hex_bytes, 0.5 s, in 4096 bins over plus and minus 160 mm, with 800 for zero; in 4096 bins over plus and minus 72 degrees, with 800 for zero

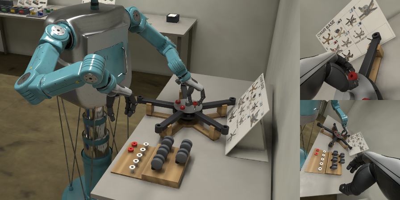R -88 572 1002, 0 100 0, 77 0 63, 46, tips 15 16 125, 23 77 125, 6 77 126. L 249 808 1556, 0 100 -4, -100 0 -6, 21, tips 15 -28 125, 24 -64 126, 6 -64 125. Base. Camera 941, 1 46 89, 100 -2 0

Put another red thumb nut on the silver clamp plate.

8008008008008008008508008008008008008008008008007FD7F985F800800800F6F800800800800800800800800800800800800
